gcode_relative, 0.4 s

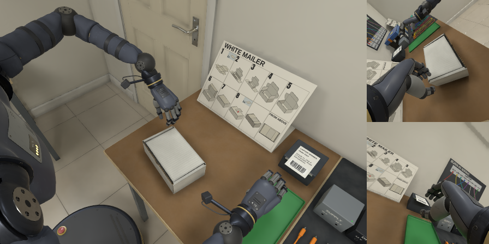R 642 -343 924, 76 21 -61, 62 2 78, 38, tips 15 21 125, 21 74 125, 4 73 126, -13 74 122, -27 76 109. L 518 57 916, 0 -4 -100, -18 98 -3, 30, tips 15 -24 125, 21 -69 125, 4 -70 125, -12 -70 122, -27 -72 109. Base. Camera 245 -478 1569, 37 55 -75, 84 -55 1

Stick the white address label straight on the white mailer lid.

T1 G91 G1 X31.7 Y-21.6 Z0.0 A-3.4 B-7.4 C-0.4 S39.0
T1 M100 (little) 0.1 0.9 0.0
T2 G91 G1 X0.0 Y0.0 Z0.0 A0.0 B0.0 C0.0 S30.2
